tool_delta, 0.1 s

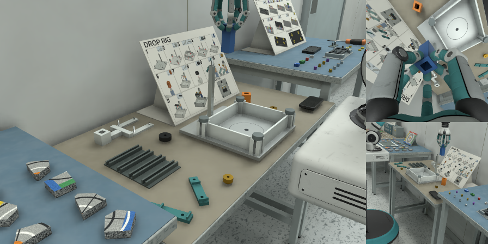R 144 155 1059, 1 100 3, -61 3 -79, 29, tips 0 -24 147, 22 -7 146, 12 18 146, -12 18 146, -20 -7 146. Base. Camera 471, 0 42 91, 100 0 0

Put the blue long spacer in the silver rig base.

R491544495499500500485t500518491i478506487m495480490r506481491l521505488 B500500500
